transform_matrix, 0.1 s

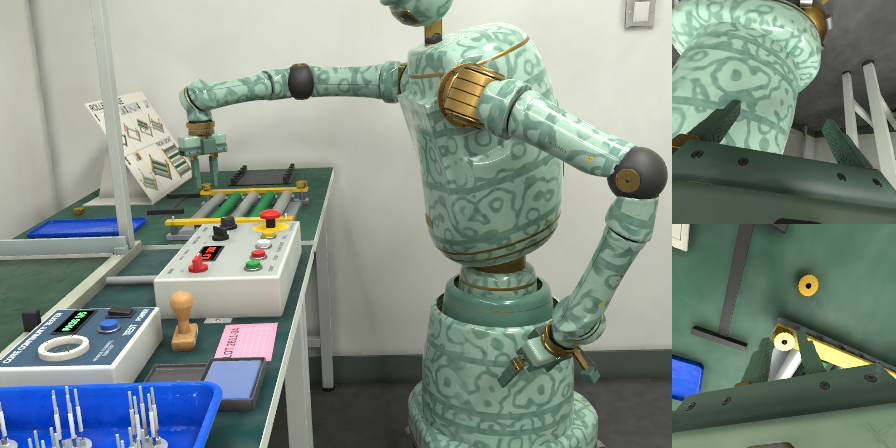R 669 -255 823, 0 0 -100, -89 -45 0, 34. L 28 258 485, 23 -59 -77, 93 37 -1, 110. Base. Camera 547 1545 1165, -11 -96 -25, -99 12 -4
right matrix: 0.455 -0.891 -0.002 0.669 -0.891 -0.455 -0.002 -0.255 0.001 0.003 -1.000 0.823; gripper: 0.034
left matrix: -0.292 0.929 0.228 0.028 0.718 0.370 -0.590 0.258 -0.632 -0.009 -0.775 0.485; gripper: 0.110
base: 0.000 0.000 0.000

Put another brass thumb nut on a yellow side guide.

right matrix: 0.453 -0.891 -0.002 0.668 -0.891 -0.453 -0.002 -0.255 0.001 0.003 -1.000 0.825; gripper: 0.041
left matrix: -0.292 0.929 0.228 0.028 0.718 0.370 -0.589 0.258 -0.632 -0.008 -0.775 0.485
